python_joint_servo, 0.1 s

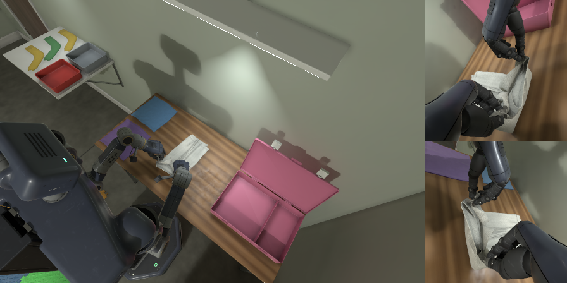R joints 1 1 -13 119 20 -91 -27, 369 -74 119, -6 0 -100, 71 71 -4, 0, tips 14 41 125, 22 52 126, 3 51 123, -13 47 122, -28 49 109. L joints 5 1 -16 119 20 -91 -27, 370 74 119, -6 0 -100, -71 71 4, 0, tips 16 -43 124, 22 -59 125, 4 -57 126, -13 -51 121, -27 -53 109. Torso joints 604. Base. Camera 126 -399 1161, 43 25 -87, 59 -81 6
right.servo_j([0.025, 0.014, -0.220, 2.077, 0.354, -1.584, -0.476])
right.gripper.move(0.000)
right.move_thumb(0.014, 0.041, 0.125)
right.move_index(0.022, 0.052, 0.126)
right.move_middle(0.003, 0.051, 0.123)
right.move_ring(-0.013, 0.047, 0.122)
right.move_little(-0.028, 0.049, 0.109)
left.servo_j([0.087, 0.019, -0.281, 2.073, 0.358, -1.587, -0.478])
left.gripper.move(0.000)
left.move_thumb(0.016, -0.043, 0.124)
left.move_index(0.022, -0.059, 0.125)
left.move_middle(0.004, -0.057, 0.126)
left.move_ring(-0.013, -0.051, 0.121)
left.move_little(-0.027, -0.053, 0.109)
torso.move(0.604)
base.move(0.000, 0.000, 0.000)

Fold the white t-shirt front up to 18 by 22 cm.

right.servo_j([0.029, 0.157, -0.212, 1.966, 0.393, -1.635, -0.450])
right.move_thumb(0.020, 0.077, 0.106)
right.move_index(0.019, 0.029, 0.115)
right.move_middle(0.004, 0.045, 0.121)
left.servo_j([0.085, 0.167, -0.275, 1.963, 0.402, -1.637, -0.441])
left.move_thumb(0.020, -0.077, 0.105)
left.move_index(0.020, -0.041, 0.118)
left.move_middle(0.005, -0.046, 0.120)
left.move_ring(-0.013, -0.052, 0.122)
